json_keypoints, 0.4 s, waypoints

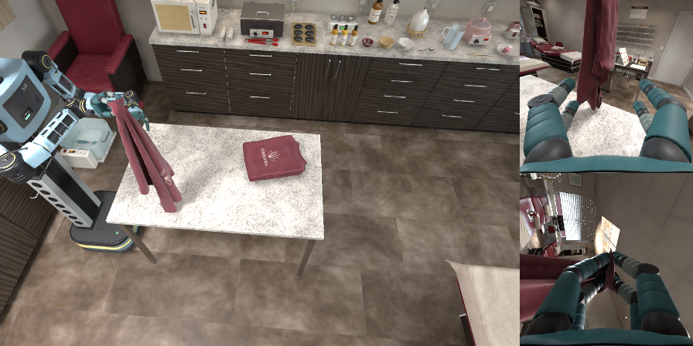R 630 -126 741, 93 -16 34, -32 14 94, 0, tips 18 -1 131, 19 12 133, -19 8 132, -19 -6 133. L 507 103 348, 40 -91 -5, -91 -41 10, 86, tips 18 52 132, 19 -50 133, -19 -50 133, -19 50 133. Base. Camera 1212 -928 1540, -4 56 -83, 100 8 1
{"right": {"points": [519.2, -106.9, 699.8, 633.4, -127.9, 731.6, 627.0, -125.1, 750.3], "thumb": [18.3, -0.9, 130.5], "index": [18.6, 12.1, 133.5], "middle": [-18.6, 8.3, 132.4], "ring": [-18.6, -6.2, 133.2]}, "left": {"points": [458.7, 212.3, 353.8, 458.6, 81.1, 353.0, 555.3, 124.2, 342.5], "thumb": [18.3, 52.4, 132.0], "index": [18.6, -50.3, 133.1], "middle": [-18.6, -50.4, 133.2], "ring": [-18.6, 50.3, 133.2]}, "base": [0.0, 0.0, 0.000]}

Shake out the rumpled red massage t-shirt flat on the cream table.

{"right": {"points": [481.2, -115.2, 699.3, 595.4, -134.9, 731.8, 588.9, -132.0, 750.5], "thumb": [18.6, 20.8, 116.4], "index": [18.6, -26.4, 108.5], "middle": [-18.6, -26.9, 108.0], "ring": [-18.6, 30.6, 106.5]}, "left": {"points": [465.8, 219.9, 356.1, 451.1, 89.7, 358.0, 549.5, 120.7, 338.3], "thumb": [18.3, 53.3, 130.8], "index": [18.6, -53.5, 130.7], "middle": [-18.6, -53.7, 130.8], "ring": [-18.6, 53.7, 130.8]}, "base": [0.2, 0.0, -0.001]}
